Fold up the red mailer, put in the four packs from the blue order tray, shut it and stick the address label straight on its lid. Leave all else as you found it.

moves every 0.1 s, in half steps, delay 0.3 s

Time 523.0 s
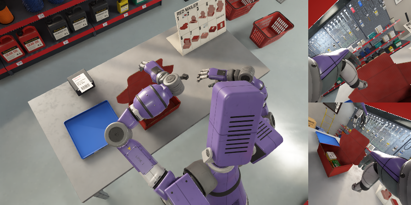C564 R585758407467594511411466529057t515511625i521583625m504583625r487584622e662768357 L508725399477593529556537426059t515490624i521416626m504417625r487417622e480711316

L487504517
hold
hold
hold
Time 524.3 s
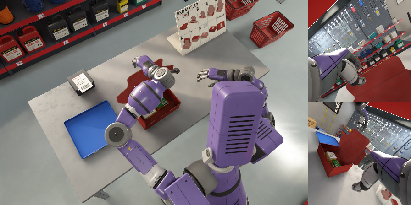C564 R585758407467594511411466529057t515511625i521583625m504583625r487584622e662768357 L500728406477593529556537426034t515478625i521430626m504429625r487428622e480712316

L500510502t500503501i500497501m500499501
L500512500i500498500m500500501
L498512500
L498512500t500501500
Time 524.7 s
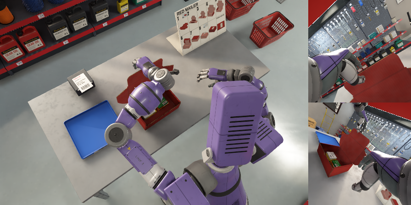C564 R585758407467594511411466529057t515511625i521583625m504583625r487584622e662768356 L501730407477593529556537426026t515473624i521433625m504431625r487430622e479714316

L498512500
L498512500
L498510500
L500506500
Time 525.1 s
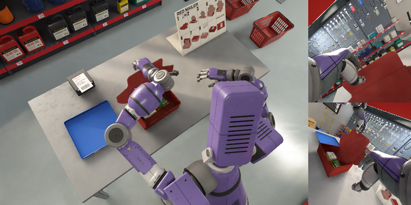C564 R585758407467594511411466529057t515511625i521583625m504583625r487584622e662768357 L500733407477593530556537426029t515475624i521432625m504431626r487430622e479715316

L500504500
hold
hold
Lt500499500i500501500m500503499r500502500
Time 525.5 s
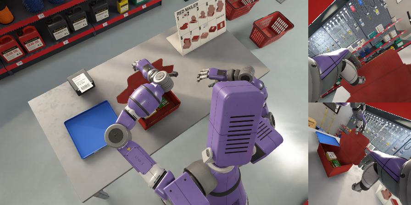C564 R585758407467594511411466529057t515511625i521583625m504583625r487584622e662768357 L500735407477593530556537426029t515475624i521432625m504431626r487430622e479717316

Lt500496500i500504500m500506499r500506500
hold
Lt500496500i500504500m500505500r500506500
Lt500496500i500504500m500504500r500506500
Li500504500m500504500r500506500
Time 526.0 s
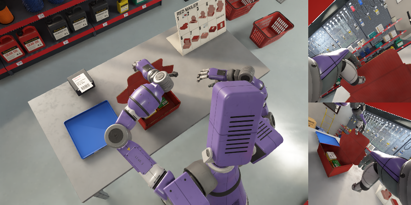C564 R585758407467594511411466529057t515511625i521583625m504583625r487584622e662768357 L500735407477593530556537426026t515474624i521433625m504434625r487433622e479717316

Lt500496500i500504500m500505500r500506500
Lt500496500i500504500m500504500r500506500
Lt500496500i500504500m500505500r500506500
Lt499496500i500505500m500505500r500505499
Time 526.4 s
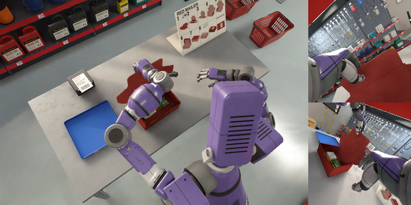C564 R585758407467594511411466529057t515511625i521583625m504583625r487584622e662768357 L500735407477593530556537426015t515469624i521438625m504440625r487441622e479717316

Lt499496500i500505500m500505500r500502499
Lt500501500i500505500m500504500
Lt500498500m500501500
Lt501491497i500503498m500501498r501502499
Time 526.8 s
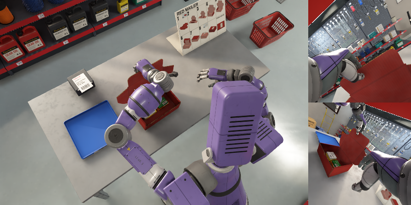C564 R585758407467594511411466529057t515511625i521583625m504583625r487584622e662768357 L500735407477593530556537426006t515465624i521443625m504446625r487447622e479717316

Lt501484495i500505497m500503498r501502499
Lt502482493i499507496m500504497r501503499
Lt501484494
Lm501505497
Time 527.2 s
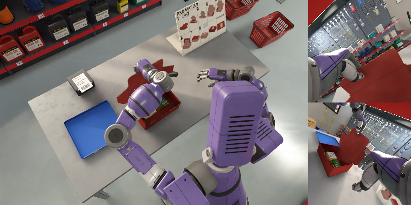C564 R585758407467594511411466529057t515511625i521583625m504583625r487584622e662768357 L500735407477593529556537426002t515464625i521448625m504448625r487447622e479717316

L500498500502500502500r500504498
Lm501505498
hold
hold
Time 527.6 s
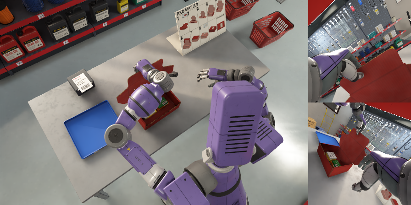C564 R585758408467594511411466529057t515511625i521583625m504583625r487584622e662768357 L500735407477593529556537426000t515462624i520448624m504448625r488446622e479717316

hold
hold
L500496500500500500500
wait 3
L502498500
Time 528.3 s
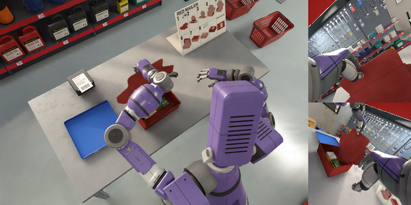C564 R585758408467594511411466529057t515511625i521583625m504583625r487584622e662768357 L500735407477593530556538426000t515462624i520448624m504448625r487447622e479717316

L505498495504500501500
L508498490507500505500
L508500488507500505500
L508500488507498505500
L508502488507498505500
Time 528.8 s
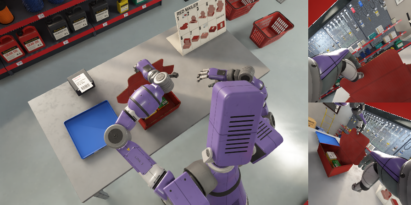C564 R585758408467594511411466529057t515511625i521583625m504583625r487584622e662768357 L501735406477592532555539427000t515462624i520448624m504448625r487447622e479717316

L508500490507500505500
L508500490507500507500
L508500488507500507500e497496496
L508500488507498507500
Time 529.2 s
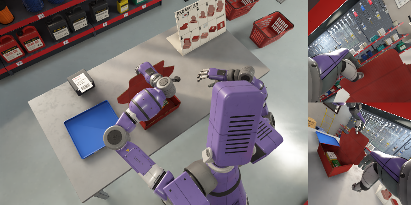C564 R585758408467594511411466529057t515511625i521583625m504583625r487584622e662768357 L502735404473589536554545429000t515462624i520448624m504448625r487447622e478718315

L508500488507498507500i500506498m500506498r501504498
L508502488509500506500
L508500488509500506500
L510500490509500506500
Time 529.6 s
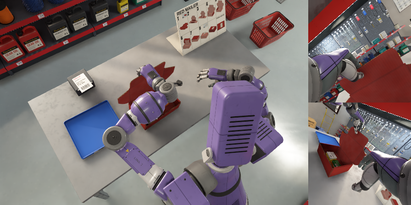C564 R585758408467594511411466529057t515511625i521583625m504583625r487584622e662768357 L504735402469586541552551432000t515462624i520448624m504448625r487446622e477718314

L510502490510500508500
L510504490512500508500
L508504490512498508500
L508506488512498508500
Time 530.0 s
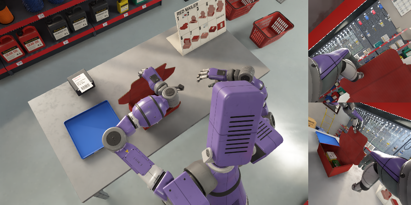C564 R585758407467594511411466529057t515511625i521583625m504583625r487584622e662768356 L505735400465581547549558435000t515462624i520448625m504448626r487446622e476719313

L508506488512500510500
L508506490512500510500
L506508491514500509500e500504502
L507510493514500509500
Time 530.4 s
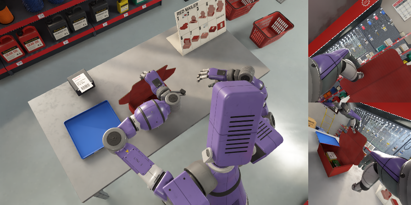C564 R585758408467594511411466529057t515511625i521583625m504583625r487584622e662768356 L507736398460575553545566440000t515462624i520447625m504448626r487446622e476722313

L504512491512498510500
L505514493512498510500t502486495m501507496
L505516493514498509500
L505520493512500510500
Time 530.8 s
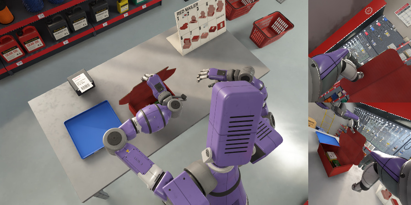C564 R585758407467594511411466529057t515511625i521583625m504583625r487584622e662768357 L508736396455566560540575447000t515462624i520447625m504448626r487446622e476723313

L503520495512500510500
L498500502500500500500
hold
hold
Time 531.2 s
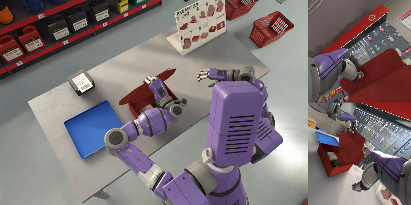C564 R585758407467594511411466529057t515511625i521583625m504583625r487584622e662768357 L509737394451557566534582455000t515461623i520446625m505447626r487445622e477725313

L500502500
hold
hold
hold
